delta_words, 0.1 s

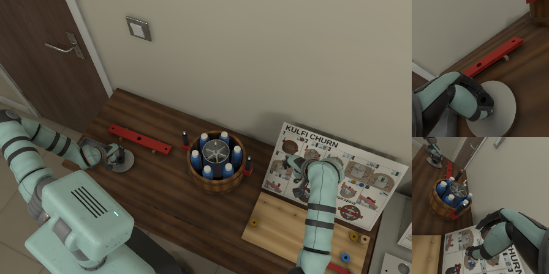R 230 1063 481, -1 100 1, -40 -1 92, 40, tips 12 13 105, 17 65 105, 3 65 105. L -398 1327 678, 20 98 -6, -31 1 -95, 23, tips 13 -20 104, 18 -56 105, 4 -55 105. Base. Camera 1352, -3 86 50, 100 4 0

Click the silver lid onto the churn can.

R right 0 tipaway 0 open 1t500500500m500500500 L up 5 tipaway 0 close 15t502482495i500511497m500506498 B500500500
